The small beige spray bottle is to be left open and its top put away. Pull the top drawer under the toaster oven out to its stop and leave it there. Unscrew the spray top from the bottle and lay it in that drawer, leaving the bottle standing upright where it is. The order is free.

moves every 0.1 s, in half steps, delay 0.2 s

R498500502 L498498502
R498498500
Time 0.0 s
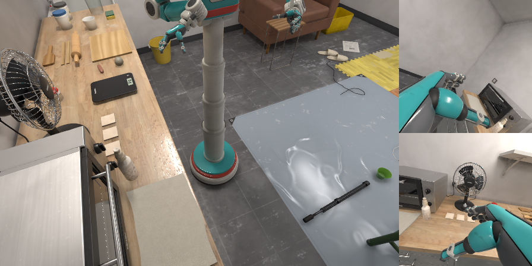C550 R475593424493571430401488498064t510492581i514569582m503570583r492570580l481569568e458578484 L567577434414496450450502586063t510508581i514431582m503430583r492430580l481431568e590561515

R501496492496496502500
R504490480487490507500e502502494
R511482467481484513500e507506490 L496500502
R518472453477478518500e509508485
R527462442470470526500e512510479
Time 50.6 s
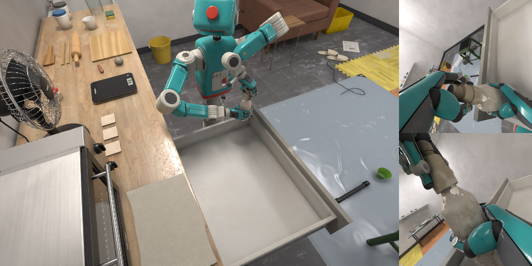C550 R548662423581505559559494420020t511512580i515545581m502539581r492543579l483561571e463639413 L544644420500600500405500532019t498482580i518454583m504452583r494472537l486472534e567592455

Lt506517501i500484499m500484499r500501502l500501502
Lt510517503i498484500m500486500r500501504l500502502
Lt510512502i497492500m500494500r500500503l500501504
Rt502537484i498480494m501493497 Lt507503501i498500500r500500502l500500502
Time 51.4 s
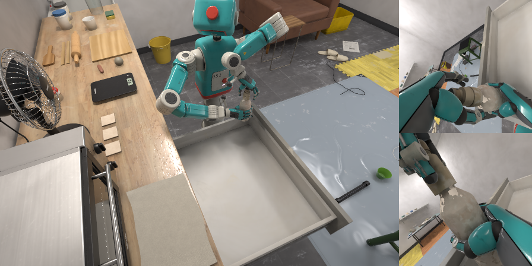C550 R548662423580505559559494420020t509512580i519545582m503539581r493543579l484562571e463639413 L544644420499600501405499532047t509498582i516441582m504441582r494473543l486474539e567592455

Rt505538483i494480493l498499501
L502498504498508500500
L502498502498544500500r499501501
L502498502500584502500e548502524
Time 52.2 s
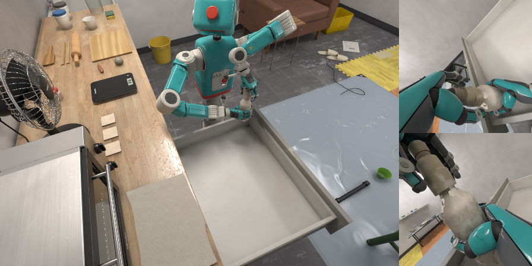C550 R548662423580505559559494420020t509512580i516545582m503539581r492543579l483562571e463639413 L544643420499600501450499586047t510498582i516441582m504441582r493474544l485474539e580594461

L500500504498610500500
L502500504498610500500
Ri497479492l500494502 L502500502498610500500
L502498502498612498500
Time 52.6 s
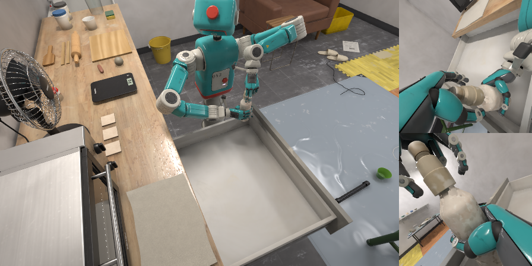C550 R548662423580505559559494420020t510512580i516545581m503539581r492543579l482563571e463639413 L544644420499600501536500593047t510498582i516441582m504441582r493473543l486474539e593603468

L500498502498612498500
Ri501482494 L498500502498612500500
L498500502498612500500
L498500502498612500500e472530446
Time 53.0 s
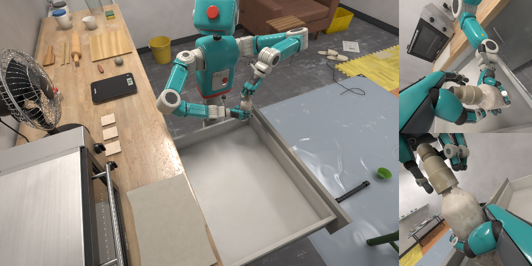C550 R548662423580505559559494420020t511512580i515545581m503538581r492542579l482558572e463639413 L544644420500600501592500538047t510498582i516441582m504441582r493473543l486474539e597614465

Rt504538483i497480493 L498500504498612500500
L498500504498612500500
L498498504498612500500e442506443
Ri501482494 L498498504498604500500
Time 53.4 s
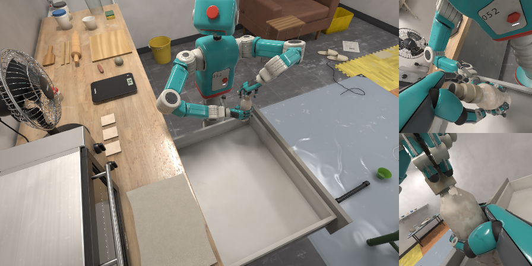C550 R548662423580505559559494420019t511512580i512545581m502538581r492542579l482558572e464639413 L544644420500600500595500469047t510498582i516441582m504441582r493473543l486474539e590619453

L500500504500566500500
L502500504500526500500
L502500504
Rt503536484i502481495
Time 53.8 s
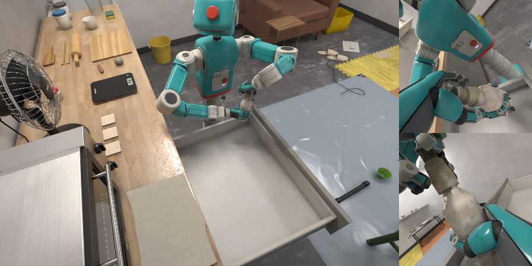C550 R548662423580505559559494420019t511513580i511545580m502538581r492541579l482558572e463639413 L544643420499600500568501427047t510498582i516441582m504441582r493473543l486474539e582619447

hold
L502500502500498504500t500493500i500506500m500505500
L506500500503500510500
Rt502537484i503480494 L508502501503500510500i500506500m500505500
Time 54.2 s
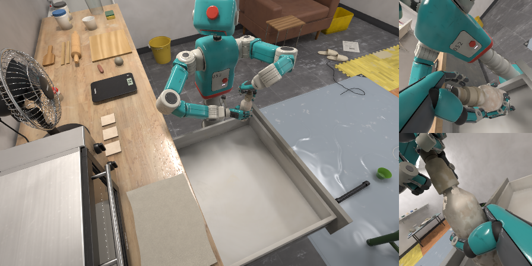C550 R548662423580505559559494420019t511513580i510546581m502538581r492541579l482558572e463639413 L544644420497600501569502427042t510495582i516444583m504443582r493473543l486474539e582620447

L504502500502500506500t500495500i500505500m500505500
L502500502t500496500i500505500m500505500
L500498504t500496500i500505500m500505500
Lt500496500i500505500m500505500
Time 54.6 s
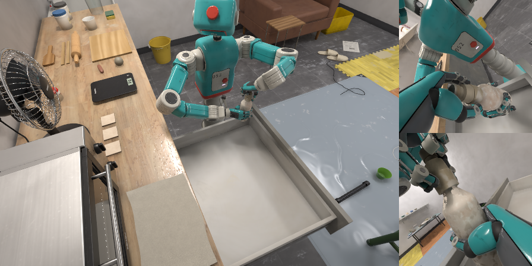C550 R548662423580505559559494420019t511513580i510546581m502538581r492541579l482558572e463639413 L545644419493600502568506427029t510489582i516450583m504449583r493473543l486474539e583621447

Li500505500m500505500
Lt500501500i500499500m500505500
Rt502537484m501494498 Lt500497500i499502500m500501500
Lt501488498i499506499m500504499r500500499l500500499
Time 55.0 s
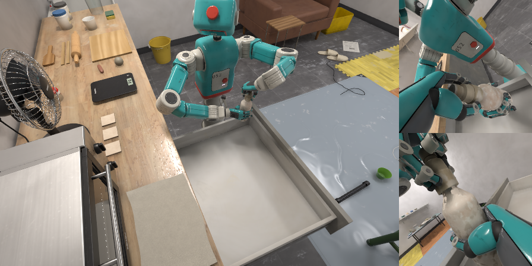C550 R548662423580505559559494420019t511513580i511546581m502538581r492541579l482558572e463639413 L545644419493600502568506427026t510488582i516452583m504453583r493473543l486474539e583621447

Lt502480495i499510498m499508497r500500498l500500498
L500500504502476500500t501485496i499508498m499507497
L500500504504434498500t501485496i499510498m500509497r500500498e534496527
Rt502537484i502479493 L502498504506402496500t502486496r500500498l501500498
